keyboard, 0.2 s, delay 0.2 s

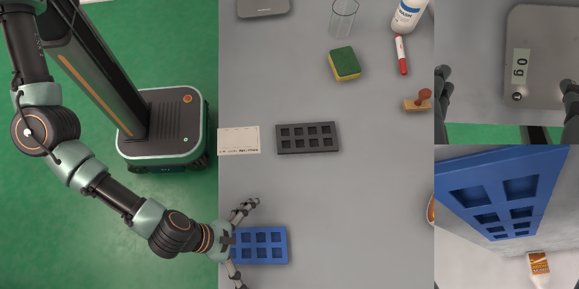R -35 809 97, 65 76 -1, 11 -8 99, 126, tips 0 -101 126, 12 102 129, -12 102 129. L 26 766 1037, 0 100 0, 0 0 -100, 126, tips 0 75 145, 12 -74 147, -12 -74 147. Camera 1682, -14 90 41, 99 15 0

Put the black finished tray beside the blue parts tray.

R> d13 r7 w25 i2 e7 j2 thumb 0 1 2 index 0 -2 1 middle 0 -3 1
